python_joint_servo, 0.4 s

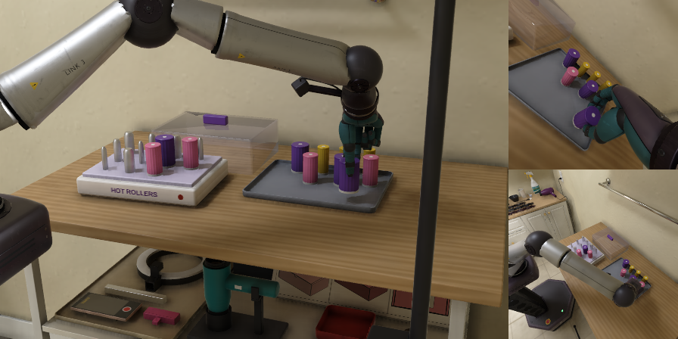R joints 50 61 -21 48 57 66 -85, 506 -518 78, 0 0 -100, 100 9 0, 31, tips 15 23 124, 24 69 125, 7 68 125, -10 41 57, -21 41 52. Torso joints 595. Base. Camera -653 -699 488, 90 29 -34, 30 -95 -2
arm.servo_j([0.876, 1.060, -0.363, 0.831, 1.002, 1.154, -1.480])
arm.gripper.move(0.031)
arm.move_thumb(0.015, 0.023, 0.124)
arm.move_index(0.024, 0.069, 0.125)
arm.move_middle(0.007, 0.068, 0.125)
arm.move_ring(-0.010, 0.041, 0.057)
arm.move_little(-0.021, 0.041, 0.052)
torso.move(0.595)
base.move(0.000, 0.000, 0.000)

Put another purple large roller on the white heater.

arm.servo_j([0.833, 0.888, -0.388, 0.892, 0.955, 1.281, -1.460])
arm.gripper.move(0.016)
arm.move_thumb(0.017, 0.040, 0.120)
arm.move_index(0.023, 0.060, 0.123)
arm.move_middle(0.005, 0.061, 0.123)
arm.move_ring(-0.010, 0.043, 0.056)
